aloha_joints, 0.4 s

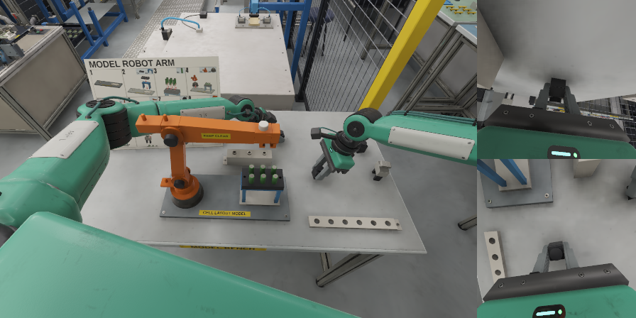R joints 88 32 -111 93 100 -59 -55, 586 -102 39, -9 25 -97, 94 35 0, 28. L joints 67 30 -88 75 -85 35 -32, 723 45 22, 29 -65 -70, 91 42 0, 27. Torso joints 660. Base. Head 17 52. Camera 129 22 623, 59 18 -79, 29 -96 0
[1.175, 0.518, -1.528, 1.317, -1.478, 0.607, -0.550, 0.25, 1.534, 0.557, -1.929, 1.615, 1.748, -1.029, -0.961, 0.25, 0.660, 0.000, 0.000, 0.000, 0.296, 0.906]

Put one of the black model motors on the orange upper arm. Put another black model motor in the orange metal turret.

[1.175, 0.515, -1.537, 1.311, -1.469, 0.599, -0.557, 0.00, 1.648, 0.506, -1.879, 1.690, 1.810, -1.109, -0.822, 0.00, 0.663, 0.000, 0.000, 0.000, 0.294, 0.906]
